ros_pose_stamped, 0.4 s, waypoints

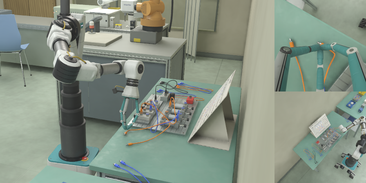R 422 -364 40, -6 -34 -94, 15 92 -35, 0, tips 0 -6 199, 5 3 199, -5 3 200. Base. Camera 731 -1800 787, -17 92 -36, 98 19 3
pose: {position: {x: 0.4222, y: -0.3645, z: 0.0400}, orientation: {x: -0.081, y: -0.981, z: 0.176, w: 0.014}}
gripper: {position: 0.0000}
thumb: {thumb_x: 0.0000, thumb_y: -0.0061, thumb_z: 0.1993}
index: {index_x: 0.0054, index_y: 0.0029, index_z: 0.1995}
middle: {middle_x: -0.0049, middle_y: 0.0028, middle_z: 0.1998}
base: {forward: 0.0000, left: 0.0000, turn_left: 0.000}

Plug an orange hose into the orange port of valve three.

pose: {position: {x: 0.4229, y: -0.3583, z: 0.0356}, orientation: {x: -0.081, y: -0.982, z: 0.172, w: 0.013}}
gripper: {position: 0.0191}
thumb: {thumb_x: 0.0000, thumb_y: -0.0154, thumb_z: 0.1993}
index: {index_x: 0.0135, index_y: 0.0075, index_z: 0.1994}
middle: {middle_x: -0.0135, middle_y: 0.0079, middle_z: 0.1997}
base: {forward: -0.0001, left: 0.0000, turn_left: 0.000}
